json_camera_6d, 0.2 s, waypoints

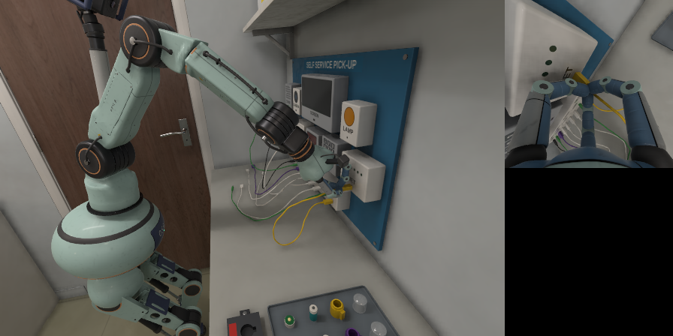R 230 55 609, 70 61 38, -70 69 19, 0, tips 0 -8 130, 8 2 135, -8 2 134. Base. Camera 539, -9 -90 -42
{"arm": {"position": [0.230, 0.055, 0.609], "rotation": [0.146, 0.403, -0.903, -0.702, 0.686, 0.192], "gripper": 0.000, "thumb": [0.000, -0.008, 0.130], "index": [0.008, 0.002, 0.135], "middle": [-0.008, 0.002, 0.134]}, "base": [0.000, 0.000, 0.000]}

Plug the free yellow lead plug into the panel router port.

{"arm": {"position": [0.233, 0.054, 0.610], "rotation": [0.146, 0.402, -0.904, -0.699, 0.689, 0.193], "gripper": 0.006, "thumb": [0.000, 0.000, 0.124], "index": [-0.014, -0.009, 0.116], "middle": [0.014, -0.009, 0.116]}, "base": [0.000, 0.000, 0.000]}
